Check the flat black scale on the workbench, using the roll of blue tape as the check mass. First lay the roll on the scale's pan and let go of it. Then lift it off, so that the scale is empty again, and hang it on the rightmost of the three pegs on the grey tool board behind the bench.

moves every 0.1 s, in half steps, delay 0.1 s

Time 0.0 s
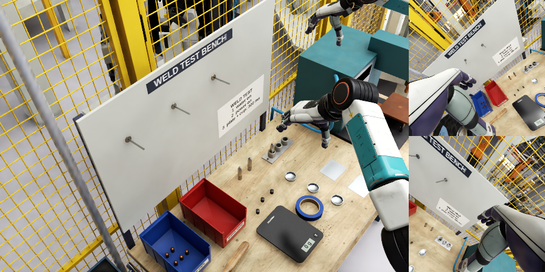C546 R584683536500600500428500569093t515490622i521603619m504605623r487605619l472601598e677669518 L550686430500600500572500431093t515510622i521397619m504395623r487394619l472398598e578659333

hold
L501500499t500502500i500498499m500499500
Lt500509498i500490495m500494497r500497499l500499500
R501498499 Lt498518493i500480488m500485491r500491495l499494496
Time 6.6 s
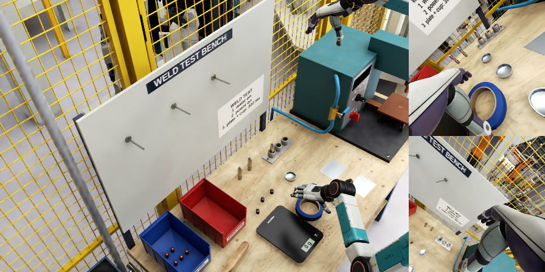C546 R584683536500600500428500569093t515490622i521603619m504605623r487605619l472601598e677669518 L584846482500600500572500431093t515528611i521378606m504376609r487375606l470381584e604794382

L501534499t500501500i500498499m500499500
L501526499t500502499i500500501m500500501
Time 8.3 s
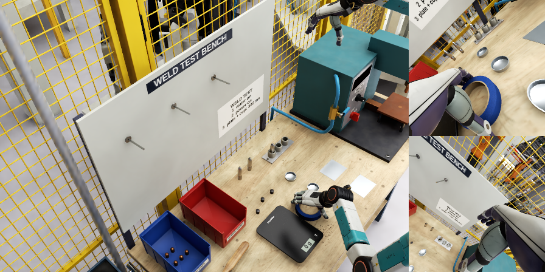C546 R584683536500600500428500569093t515490622i521603619m504605623r487605619l472601598e677669518 L583852482500600500572500431093t515520617i521386613m504385617r487386615l472392594e605794382

Lt500504500i500499500m500506504r500508505l500508506
Lt500501499i500501500m500500499r500501501l500499500
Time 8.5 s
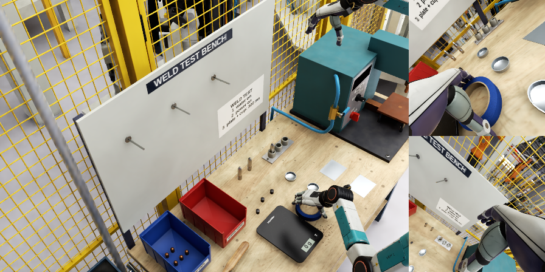C546 R584683536500600500428500569093t515490622i521603619m504605623r487605619l472601598e677669518 L583852482500600500572500431093t515519619i521390615m504390620r487391617l472396597e605794382

Lt500501498l500497498
L501500499t500496501i500505502m500501500r500501501l500499500
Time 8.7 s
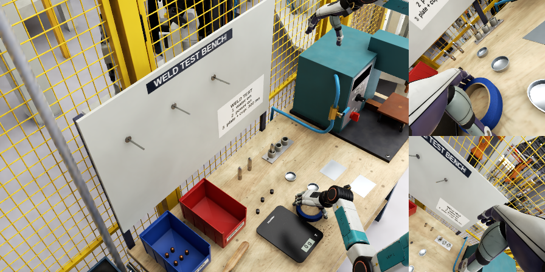C546 R584683536500600500428500569093t515490622i521603619m504605623r487605619l472601598e677669518 L583853482500600500572500431093t515520617i521388614m504388618r487390617l472394596e605794382

Lt500493502i500506503m500504502r500504502l500504502
L500498500t500493502i500506503
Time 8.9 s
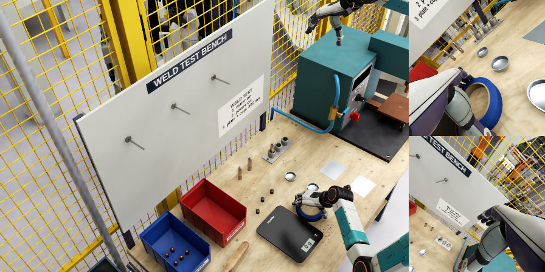C546 R584683536500600500428500569093t515490622i521603619m504605623r487605619l472601598e677669518 L584853482500600500572500431093t515518618i521391615m504390619r487391618l472396597e605794382

Lt500492502i500506503m500504502r500505502l500503502
Lt500492502i500506503m500504502l500502502
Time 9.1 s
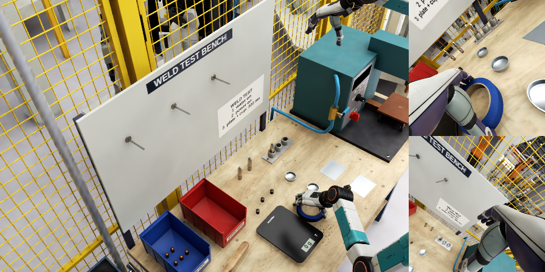C546 R584683536500600500428500569093t515490622i521603619m504605623r487605619l472601598e677669518 L583853482500600500572500431093t515515619i521393616m504392620r487392619l472398598e605794382

Lt500490503i500506503m500504502r500504501
Lt499489503i500508503m500505502l500502501
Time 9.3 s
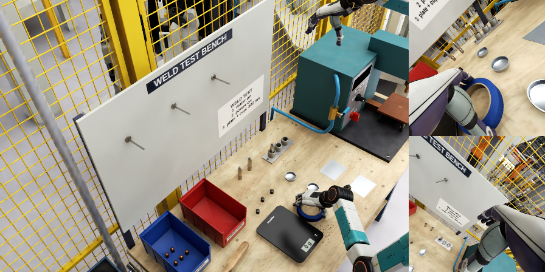C546 R584683536500600500428500569093t515490622i521603619m504605623r487605619l472601598e677669518 L583853482500600500572500431093t516514620i521393617m504393621r487393619l472399599e605794382

Lt498487503i499510504m500506502l500502501
Lt498486502i499511503r501502501
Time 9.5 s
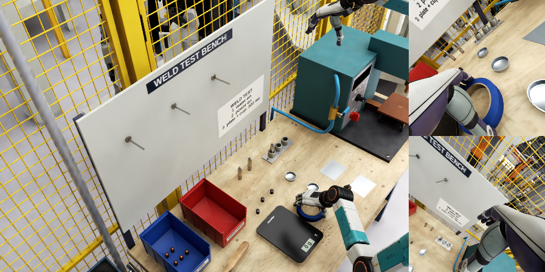C546 R584683536500600500428500569093t515490622i521603619m504605623r487605619l472601598e677669518 L584852482500600500572500431093t516513620i521393617m504393622r487394619l472401600e605794382

L500498500t498485502m500507501r501504501
L499494499t498484502i500513504m501507501
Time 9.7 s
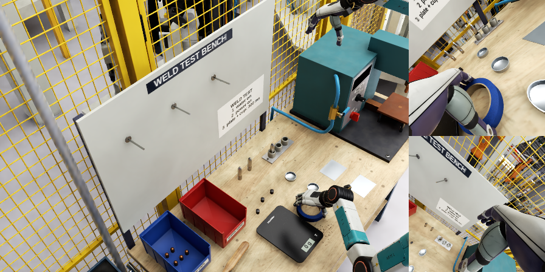C546 R584683536500600500428500569093t515490622i521603619m504605623r487605619l472601598e677669518 L584852482500600500572500431093t516513621i521393617m504393622r487394619l472401600e605794382

L499486499
L500478500t497483502i499514504m501509502
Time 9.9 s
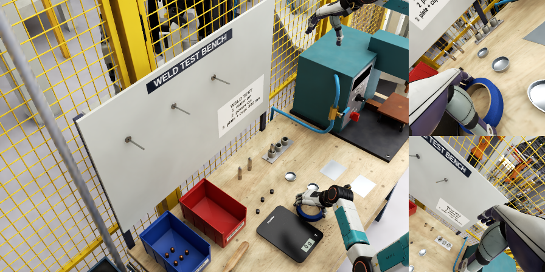C546 R583683536500600500428500569093t515490622i521603619m504605623r487605619l472601598e677669518 L583851482500600500572500431093t516512621i522392617m504393622r488394619l472401600e605794382

L501472501t497481502i499515504r500505502
L500470500
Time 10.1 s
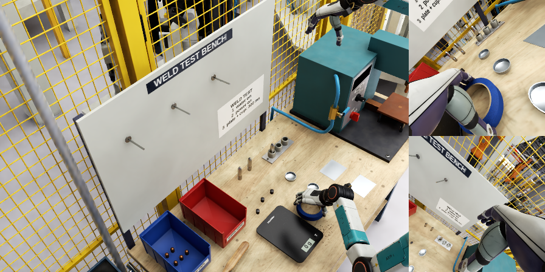C546 R584683536500600500428500569093t515490622i521603619m504605623r487605619l472601598e677669518 L583848482500600500572500431093t516513621i522393617m504393622r488395619l472401600e604794382

L497470497t497478502i499515504m501510502
L497472494
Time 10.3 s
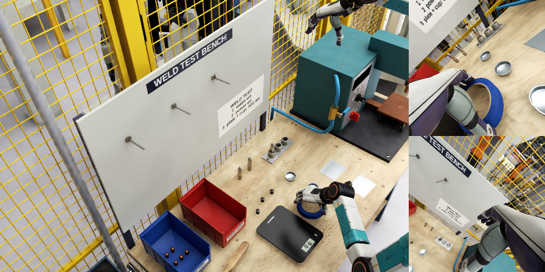C546 R584683536500600500428500569093t515490622i521603619m504605623r487605619l472601598e677669518 L583845482500600500572500431093t516513621i522393617m504393622r487395619l472401600e604794381

L499480496t497476502i499516504
Lt498474502i499517505m501511502
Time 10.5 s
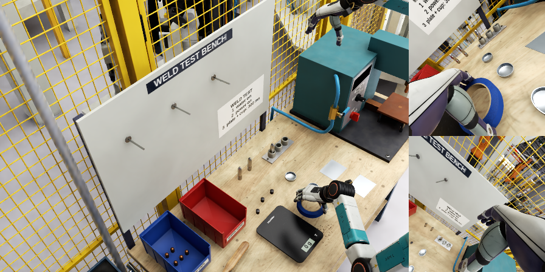C546 R584683536500600500428500569093t515490622i521603619m504605623r487605619l472601598e677669518 L583843481500600500572500431093t516512621i522393617m504393622r487394619l472401600e603794381

L500498500
hold
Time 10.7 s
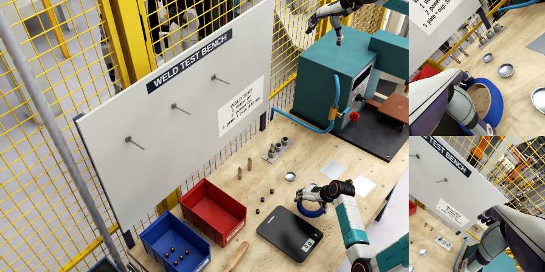C546 R584683536500600500428500569093t515490622i521603619m504605623r487605619l472601598e677669518 L583843481500600500572500431093t516512621i522392617m504393622r487394619l472401600e603794381

L500498500
L496496496
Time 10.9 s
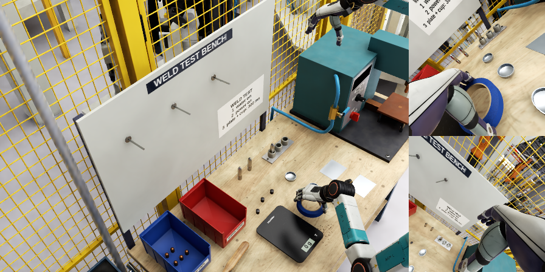C546 R584683536500600500428500569093t515490622i521603619m504605623r487605619l472601598e677669518 L583843481500600500572500431093t516512621i522392617m504393622r487394619l472401600e603794381

L489490489t497474502i499519505m501512502r501505502
L479488479
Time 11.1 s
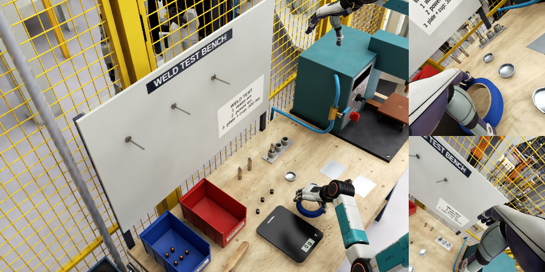C546 R584683536500600500428500569093t515490622i521603619m504605623r487605619l472601598e677669518 L582842480500600500572500431093t516512621i522392617m504393622r487394619l472401600e603794380

L470488473
L462488467
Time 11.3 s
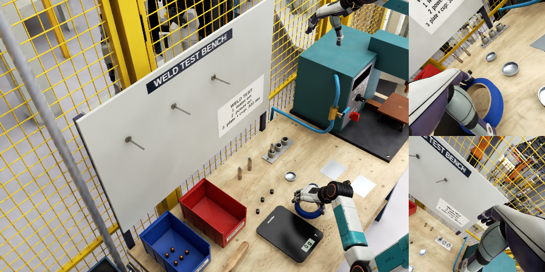C546 R584683536500600500428500569093t515490622i521603619m504605623r487605619l472601598e677669518 L578841477500600500572500431093t516512621i522393617m504393622r488394619l472401600e601793377

L458490463t497474501r501507502
L455494460e469486463
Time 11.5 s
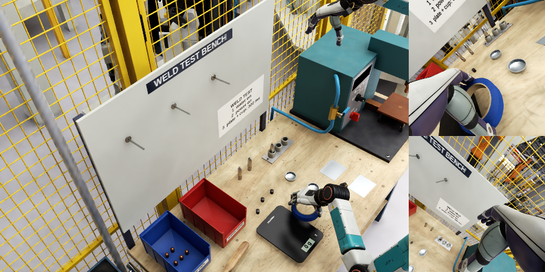C546 R584683536500600500428500569093t515490622i521603619m504605623r487605619l472601598e677669518 L573840472500600500572500431093t516512621i522393617m504393622r488394619l472401600e598792373

L455496460
L455500460
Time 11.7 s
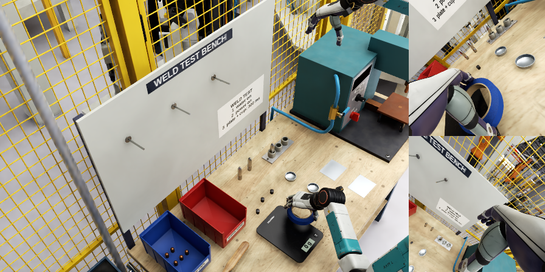C546 R583683536500600500428500569093t515490622i521603619m504605623r487605619l472601598e677669518 L568840468500600500572500431093t516512621i522393617m504393622r488394619l472401600e595790369

L456502459
L458504460
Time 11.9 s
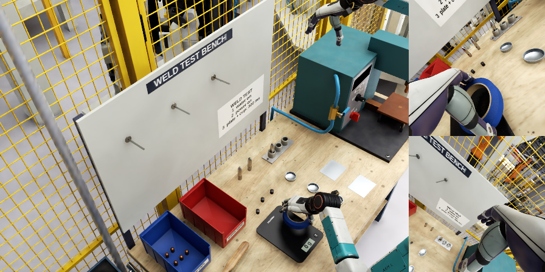C546 R584683536500600500428500569093t515490622i521603619m504605623r487605619l472601598e677669518 L564840465500600500572500431093t516512622i522392617m504393622r488394619l472401600e593789365

L461510466t496475501
L466514472
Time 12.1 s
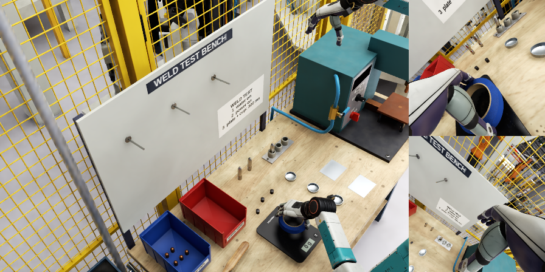C546 R584683536500600500428500569093t515490622i521603619m504605623r487605619l472601598e677669518 L558841460500600500572500431093t516512622i522392617m504393622r488394619l472401600e591788362

L473516479
L483516486
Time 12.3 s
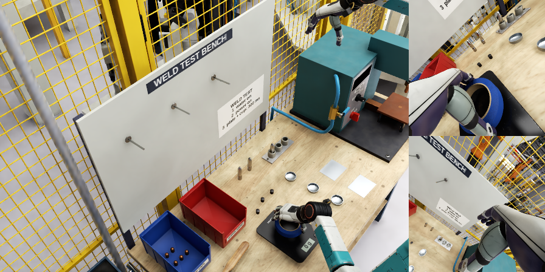C546 R583683536500600500428500569093t515490622i521603619m504605623r487605619l472601598e677669518 L556843458500600500572500431093t516512622i522392617m504393622r488394619l472401600e590787360

L490516490
L494510494
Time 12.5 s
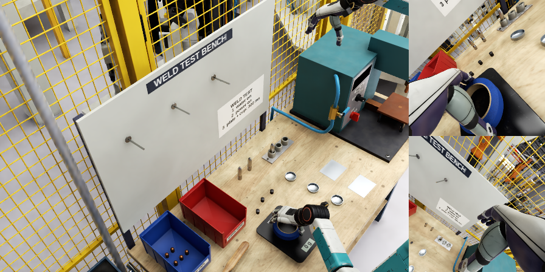C546 R584683536500600500428500569093t515490622i521603619m504605623r487605619l472601598e677669518 L555845457500600500572500431093t516512622i522392617m504393622r488394619l472401600e590787360

hold
hold
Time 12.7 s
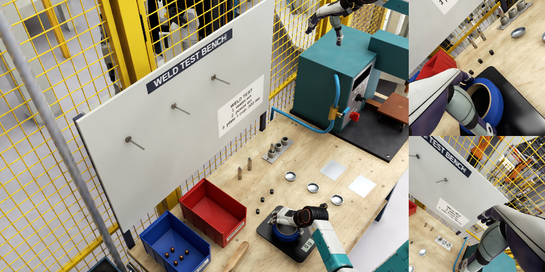C546 R583683536500600500428500569093t515490622i521603619m504605623r487605619l472601598e677669518 L555845457500600500572500431093t516512622i522392617m504393622r488394619l472401600e590787360

L503498500
L503500500t496476501i498519505r501507502
L501504499
